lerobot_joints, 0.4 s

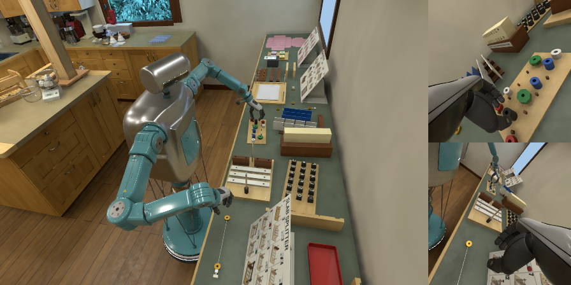R joints 8 75 7 113 105 -78 -43, 374 -359 1073, 0 0 -100, 42 91 0, 32, tips 15 23 125, 21 71 126, 4 70 125. L joints 30 92 -58 97 92 -21 -8, 406 510 918, 0 0 -100, -98 18 0, 31, tips 15 -24 124, 21 -69 125, 4 -70 125. Torso joints 371. Base. Camera 566 -921 1893, -25 73 -63, 96 25 -9
{"right_j1.pos": 8.4, "right_j2.pos": 74.8, "right_j3.pos": 6.9, "right_j4.pos": 113.3, "right_j5.pos": 104.9, "right_j6.pos": -78.1, "right_j7.pos": -42.7, "right_grip.pos": 34, "right_thumb_x.pos": 14.5, "right_thumb_y.pos": 23.0, "right_thumb_z.pos": 124.8, "right_index_x.pos": 21.3, "right_index_y.pos": 70.6, "right_index_z.pos": 125.9, "right_middle_x.pos": 4.1, "right_middle_y.pos": 70.2, "right_middle_z.pos": 125.4, "left_j1.pos": 29.9, "left_j2.pos": 91.6, "left_j3.pos": -57.7, "left_j4.pos": 97.2, "left_j5.pos": 92.5, "left_j6.pos": -20.7, "left_j7.pos": -7.6, "left_grip.pos": 32, "left_thumb_x.pos": 14.8, "left_thumb_y.pos": -23.8, "left_thumb_z.pos": 124.2, "left_index_x.pos": 21.4, "left_index_y.pos": -69.4, "left_index_z.pos": 125.1, "left_middle_x.pos": 3.7, "left_middle_y.pos": -69.7, "left_middle_z.pos": 125.5, "t1.pos": 371.4, "forward.pos": 0.0, "left.pos": 0.0, "turn_left.pos": 0.0}

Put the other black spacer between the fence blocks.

{"right_j1.pos": 8.4, "right_j2.pos": 74.8, "right_j3.pos": 6.9, "right_j4.pos": 113.3, "right_j5.pos": 104.9, "right_j6.pos": -78.1, "right_j7.pos": -42.7, "right_grip.pos": 34, "right_thumb_x.pos": 14.7, "right_thumb_y.pos": 22.7, "right_thumb_z.pos": 124.9, "right_index_x.pos": 21.3, "right_index_y.pos": 71.4, "right_index_z.pos": 125.9, "right_middle_x.pos": 4.1, "right_middle_y.pos": 70.0, "right_middle_z.pos": 125.4, "left_j1.pos": 28.7, "left_j2.pos": 89.2, "left_j3.pos": -58.6, "left_j4.pos": 94.6, "left_j5.pos": 93.2, "left_j6.pos": -19.1, "left_j7.pos": -9.6, "left_grip.pos": 33, "left_thumb_x.pos": 14.5, "left_thumb_y.pos": -23.4, "left_thumb_z.pos": 124.2, "left_index_x.pos": 21.4, "left_index_y.pos": -68.6, "left_index_z.pos": 125.1, "left_middle_x.pos": 3.7, "left_middle_y.pos": -69.6, "left_middle_z.pos": 125.4, "t1.pos": 371.4, "forward.pos": 0.1, "left.pos": -0.2, "turn_left.pos": 0.0}
